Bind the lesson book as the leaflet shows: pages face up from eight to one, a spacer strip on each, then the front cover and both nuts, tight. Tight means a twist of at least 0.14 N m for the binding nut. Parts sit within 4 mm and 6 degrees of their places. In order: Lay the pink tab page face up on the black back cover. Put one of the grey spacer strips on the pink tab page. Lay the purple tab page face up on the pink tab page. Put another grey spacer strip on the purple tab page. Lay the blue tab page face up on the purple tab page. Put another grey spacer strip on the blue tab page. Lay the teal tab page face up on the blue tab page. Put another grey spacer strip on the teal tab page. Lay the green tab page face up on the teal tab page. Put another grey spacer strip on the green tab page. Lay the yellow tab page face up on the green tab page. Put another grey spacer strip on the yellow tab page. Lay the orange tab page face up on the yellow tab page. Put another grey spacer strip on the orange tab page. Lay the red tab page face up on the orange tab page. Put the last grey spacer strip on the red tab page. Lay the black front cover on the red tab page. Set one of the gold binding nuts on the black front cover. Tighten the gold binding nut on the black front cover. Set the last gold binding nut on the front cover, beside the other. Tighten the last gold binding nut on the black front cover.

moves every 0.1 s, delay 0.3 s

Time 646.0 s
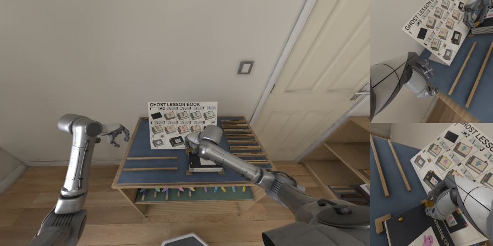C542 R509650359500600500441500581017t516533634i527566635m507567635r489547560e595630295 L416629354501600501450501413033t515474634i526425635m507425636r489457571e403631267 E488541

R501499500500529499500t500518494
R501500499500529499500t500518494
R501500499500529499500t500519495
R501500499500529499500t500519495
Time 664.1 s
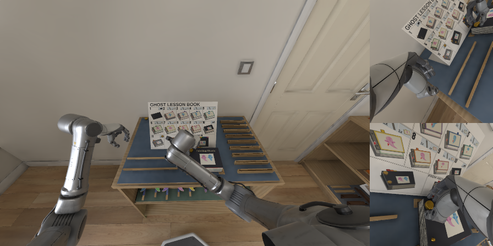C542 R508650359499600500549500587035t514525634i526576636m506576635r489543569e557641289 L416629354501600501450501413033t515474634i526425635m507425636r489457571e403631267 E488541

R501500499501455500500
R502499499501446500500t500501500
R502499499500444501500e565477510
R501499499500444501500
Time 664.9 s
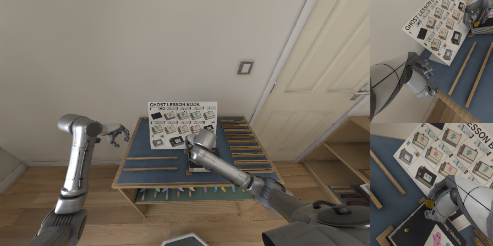C542 R509651359501600500455500589034t515526634i525576635m507576635r489543571e589633294 L416629354501600501450501413033t515474634i526425635m507425636r489457571e403631267 E488541

R501498500499483502500
R500498499t500503500i500497500m500496500
Rt500503500i500496500m500496500
Rm500496500
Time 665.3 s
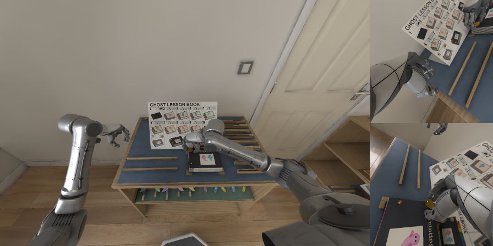C542 R509651359501600502408500538032t515527634i525575635m507575635r489543571e604616304 L416629354501600501450501413033t515474634i526425635m507425636r489457571e403631266 E488541

Rt500503500i500496500m500496500
Rt500503500i500496500m500496500
Rt500498500m500498500
Rt500502500i500499500
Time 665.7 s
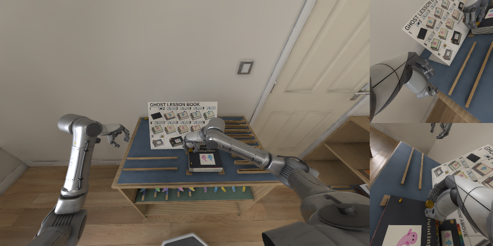C542 R509651359499600500406499535023t515530634i525570635m507569635r489543571e605615305 L416629354501600501450501413033t515474634i526425635m507425636r489457571e403631266 E488541

Rt501515496i499495498m500494497r500500498
Rt503526491i498489496m500488494r500500497
Rt503531488i498486495m499485493r500500497
Rt503529489i498486495r500500497
R500499499500501500500t503529489i498485495r500500497
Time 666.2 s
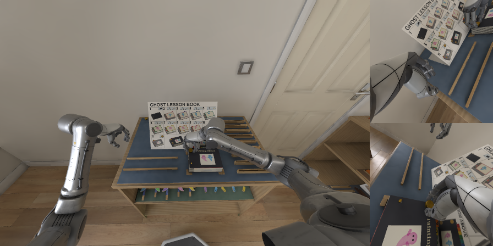C542 R509651359499600500406499535020t515531634i525567635m507567635r489543571e605615305 L416629354501600501450501413033t515474634i526425635m507425636r489457571e403631266 E488541

R500499499500503500500t503529489r500500497
R500499499500505500500t503529489r500500497
R500499499500505500500t502529488r500501497
R499499499501505500500t502529488r500501497
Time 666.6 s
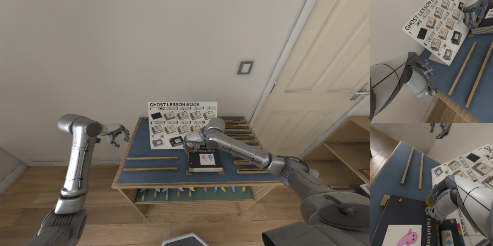C542 R509651359499600500407499536016t516533634i525566635m506566634r489543567e605615305 L416629354501600501450501413033t515474634i526425635m507425636r489457571e403631266 E488541

R499499499501505500500t502529489
R499499499500505500500t502529489r500501498
R500499499500505500500t502529488
R500499499500505500500t502529488r500502499
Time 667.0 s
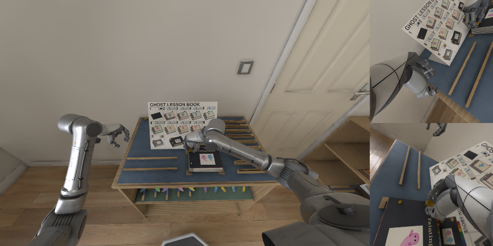C542 R509651359499600500409499542016t516534634i526566635m506566634r489544563e605617303 L416629354501600501450501413033t515474634i526425635m507425636r489457571e403631266 E488541

R500499499500505500500t502529488
R500499499500504500500t502529488
R499499499500503500500t502529488
R499499499500503500500t502529488
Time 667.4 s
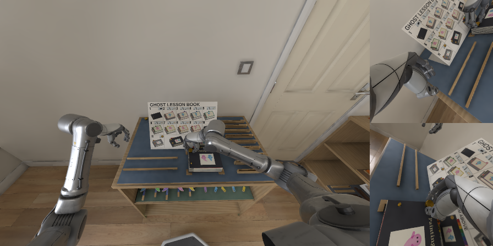C542 R509651359499600501412499547016t516533634i526566635m506566634r489545561e604619302 L416629354501600501450501413033t515474634i526425635m507425636r489457571e403631266 E488541

Rt502529488
R500499499500502500500t502530488m500486494
R500499499500502500500t502530488
R500499499500503500500t502529488
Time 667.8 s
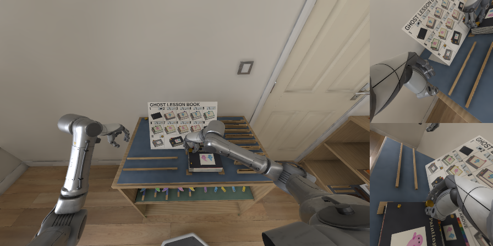C542 R509651359499600500414499551016t516533634i526566635m506566635r489547560e603620301 L416629354501600501450501413033t515474634i526425635m507425636r489457571e403631266 E488541

Rt502529488
R500499499501502500500t502529488
R500499499501502500500t502529488
R500499499500503500500t501529488
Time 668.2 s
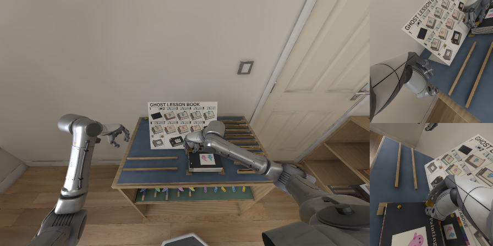C542 R509651359499600500415499553016t516533634i526566635m506566635r489547560e603620301 L416629354501600501450501413033t515474634i526425635m507425636r489457571e403631266 E488541

Rt501529488
R500499499500502500500t501529488
R500499499500502500500t501529488
R500499499500500500500t501529488
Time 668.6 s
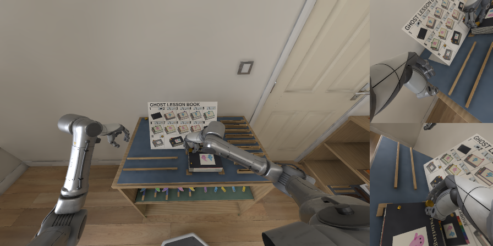C542 R509651359499600501417499555016t516533634i526566635m506566635r489547560e603621300 L416629354501600501450501413033t515474634i526425635m507425636r489457571e403631266 E488541

Rt501529488
Rt501529488
Rt501529488
Rt501529488
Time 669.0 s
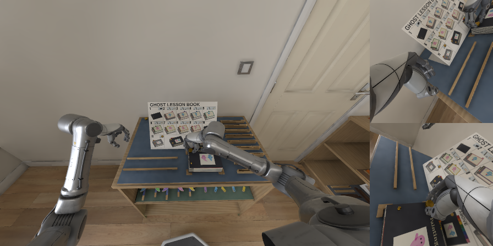C542 R509651359499600500417499556016t516533634i526566635m506566635r489547560e603621300 L416629354501600501450501413033t515474634i526425635m507425636r489457571e403631266 E488541

Rt501529488
Rt501529488
Rt501529488
Rt501529488
Rt501529488
Rt501529488
Rt501529488
Rt501529488
Rt501529488
Rt501529488
Rt500525491i497488496m500488495
Rt500511497i499495498m500495498
Rt500499500i500501500m499500500
Rm499500500
Ri500501500m500501500
Rt500500499i500501500
Rt500499500i500502500m500502500
Rt499495500i500506500m500506500r500499502
Rt499492500i499510500m501510500r500498505
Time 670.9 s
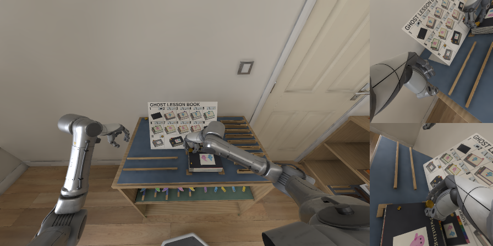C542 R509651359499600500417499556021t515531634i527568635m506569635r489547560e603621300 L416629354501600501450501413033t515474635i526425635m507425636r489457571e403631266 E488541

Rt499493500i499509500r500499506
Rr500499506
Rr500499505
Rr500499504
hold
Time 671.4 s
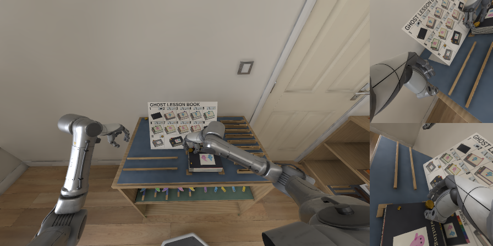C542 R509651359499600500417499556035t514525634i526576635m506576635r489545564e603621300 L416629354501600501450501413033t515474634i526425635m507425636r489457571e403631266 E488541

hold
R500495499
R500490498
R502484498500499500500
